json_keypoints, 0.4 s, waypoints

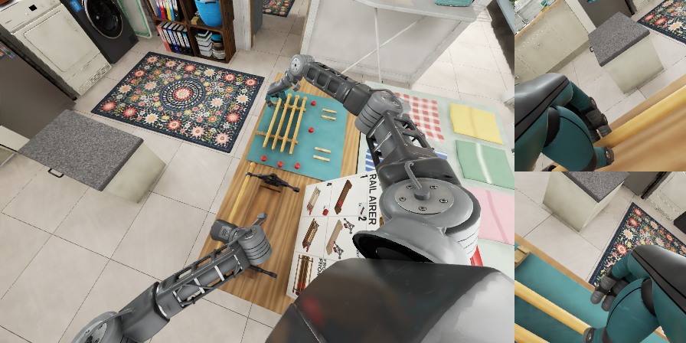R 567 -594 956, -13 -6 -99, 90 42 -14, 28, tips 15 25 124, 23 68 125, 6 68 125, -10 40 66. L 333 -21 922, 8 4 -100, -92 -38 -9, 9, tips 15 -35 124, 23 -59 125, 6 -59 125, -10 -43 56. Base. Camera 200 -45 1589, 28 -31 -91, -74 -67 0
{"right": {"points": [582.2, -586.7, 1074.8, 545.7, -603.6, 959.3, 588.7, -583.7, 952.7], "thumb": [15.2, 25.5, 123.9], "index": [23.5, 68.3, 125.3], "middle": [6.3, 68.3, 125.1], "ring": [-10.1, 40.5, 66.1]}, "left": {"points": [323.1, -25.0, 1041.6, 319.5, -26.0, 920.7, 346.4, -15.0, 923.4], "thumb": [15.2, -35.1, 123.8], "index": [23.3, -59.3, 125.0], "middle": [6.2, -59.4, 125.4], "ring": [-10.1, -42.9, 55.5]}, "base": [0.0, 0.0, 0.000]}

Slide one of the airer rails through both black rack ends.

{"right": {"points": [582.3, -586.8, 1074.6, 545.8, -603.6, 959.0, 588.7, -583.7, 952.4], "thumb": [15.0, 25.9, 123.9], "index": [23.4, 68.2, 125.3], "middle": [6.3, 68.2, 125.1], "ring": [-10.1, 40.5, 66.2]}, "left": {"points": [320.2, -17.5, 1041.1, 320.8, -16.6, 920.7, 339.2, -9.0, 922.5], "thumb": [17.5, -57.2, 115.0], "index": [21.8, -48.7, 121.0], "middle": [5.5, -47.7, 120.2], "ring": [-10.1, -43.0, 55.5]}}
